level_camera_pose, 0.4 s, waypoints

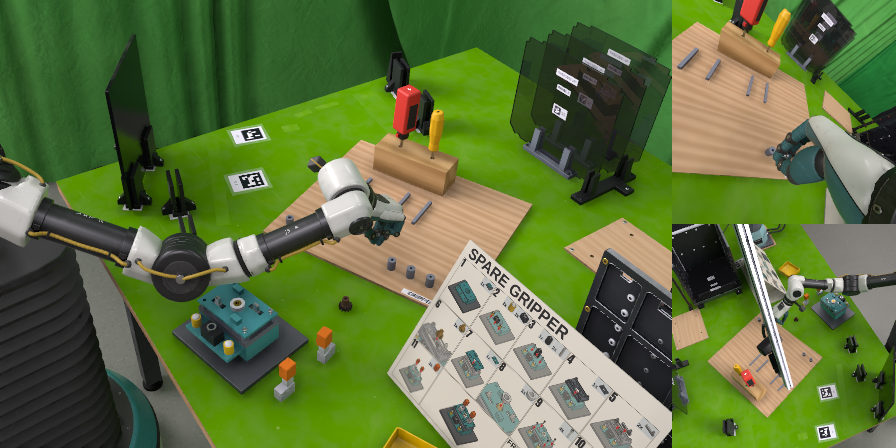R 109 978 1084, 0 100 0, 80 0 60, 0, tips 15 44 122, 23 49 124, 7 50 124, -10 42 58, -21 41 52. Base. Camera 1088, 2 66 75, 100 -3 0
R527745521500600500580500560000t500500500i500500500m500500500r500500500l500500500 B500500500

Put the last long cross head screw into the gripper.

R527733521501600501580499560000t500500501i500500501l500499502
